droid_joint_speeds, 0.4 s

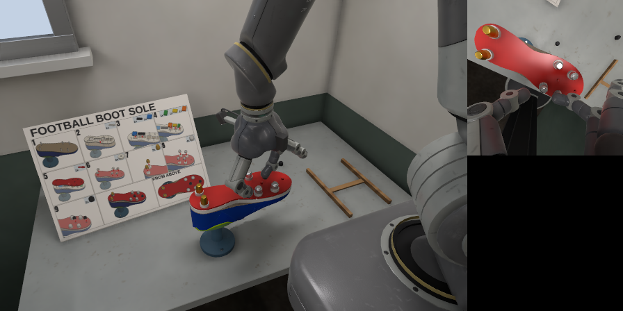R joints -57 12 -39 138 -4 36 68, 397 98 199, 4 -8 -100, 45 -89 9, 38, tips 0 -40 165, 30 122 160, 0 22 160, -30 125 157. Torso joints 807. Base. Camera -78 331 656, 76 -28 -59, -36 -93 -2

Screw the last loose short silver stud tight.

[0.20, -0.09, 0.23, 0.10, -0.13, -0.20, -0.96, 0.84, 0.000, 0.021, -0.001, 0.000, 0.000, 0.000, 0.000, -0.009, 0.000, 0.000, 0.000, 0.000, 0.000, 0.000, 0.000, 0.000]
